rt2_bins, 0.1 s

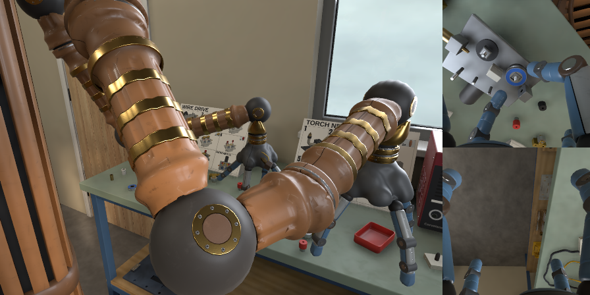R 457 -561 207, 0 0 -100, 93 -38 0, 195, tips 0 -110 179, 109 0 179, 0 109 179, -109 0 179. L 554 -145 102, 0 -1 -100, -95 -32 0, 52, tips 0 36 179, 146 0 157, 0 -36 179, -146 0 158. Base. Camera -91 -793 606, 57 74 -35, 79 -61 -1

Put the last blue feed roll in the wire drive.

0 128 128 128 128 128 128 0 128 128 128 128 128 128 128 128 128 128 128 128 119 142 136 128 128 133 187 128 128 128 128 128 128 128 128 128 128 128 128 128 128 128
